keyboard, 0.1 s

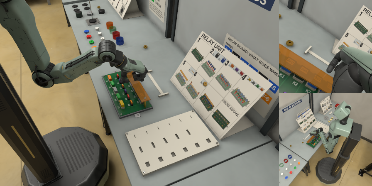R -31 721 814, -2 100 6, 93 0 36, 35, tips 20 19 134, 21 92 135, 8 53 82, -13 50 74. Base. Camera 784, 0 71 71, 100 1 0

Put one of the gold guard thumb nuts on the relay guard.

> r7 x1 middle 0 -1 1
